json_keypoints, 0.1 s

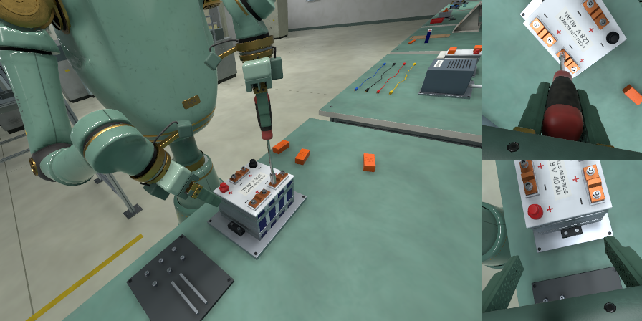R 346 -170 199, 1 50 -86, 100 -1 0, 94. L 405 6 308, 7 -1 -100, -59 81 -5, 29. Base. Camera 680 -335 504, -61 55 -57, 73 66 -15
{"right": {"points": [345.2, -230.6, 303.1, 289.1, -169.3, 199.4, 403.2, -170.9, 199.6]}, "left": {"points": [396.3, 7.6, 427.7, 390.6, 26.5, 306.8, 419.7, -13.5, 309.3]}, "base": [0.0, 0.0, 0.000]}

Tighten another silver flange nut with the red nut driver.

{"right": {"points": [345.2, -230.4, 303.2, 289.1, -169.1, 199.4, 403.3, -170.7, 199.6]}, "left": {"points": [396.4, 4.8, 427.3, 403.4, 23.9, 307.4, 408.5, -15.6, 308.0]}}
